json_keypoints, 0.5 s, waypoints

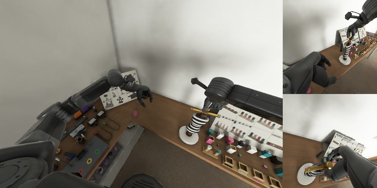R 498 -240 1082, 0 0 -100, 74 -68 0, 25, tips 14 25 124, 25 65 126, 6 64 126, -10 42 56, -22 42 51. L 435 84 1106, -28 -47 -84, -86 52 0, 23, tips 15 -21 125, 15 -73 126, 6 -43 74, -10 -40 66, -21 -39 60. Base. Head 15 41. Camera 74 23 1496, 72 20 -66, 26 -97 0
{"right": {"points": [498.0, -240.6, 1201.9, 481.4, -225.2, 1081.9, 514.4, -255.6, 1081.9], "thumb": [14.1, 24.9, 123.8], "index": [24.6, 65.4, 125.6], "middle": [6.5, 64.3, 125.8], "ring": [-10.4, 42.4, 56.1], "little": [-22.0, 42.2, 51.2]}, "left": {"points": [468.4, 140.1, 1207.0, 416.4, 95.0, 1106.5, 452.8, 73.0, 1106.5], "thumb": [15.3, -20.6, 124.8], "index": [15.0, -73.0, 125.6], "middle": [6.4, -43.3, 74.2], "ring": [-10.0, -40.3, 66.0], "little": [-21.0, -38.8, 59.6]}, "base": [0.0, 0.0, 0.000], "head": [0.264, 0.724]}

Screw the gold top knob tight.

{"right": {"points": [497.0, -242.0, 1201.4, 470.3, -248.9, 1081.6, 521.9, -234.9, 1081.2], "thumb": [14.7, 22.5, 124.0], "index": [23.6, 70.4, 125.6], "middle": [6.5, 71.3, 124.8], "ring": [-10.3, 41.9, 62.7], "little": [-21.8, 40.5, 57.6]}, "left": {"points": [467.6, 138.9, 1207.2, 415.6, 94.0, 1106.5, 452.1, 71.9, 1106.5], "thumb": [15.4, -20.1, 124.8], "index": [15.0, -72.4, 125.6], "middle": [6.4, -43.4, 74.5], "ring": [-10.0, -40.2, 65.6], "little": [-20.7, -38.7, 59.7]}, "head": [0.266, 0.724]}
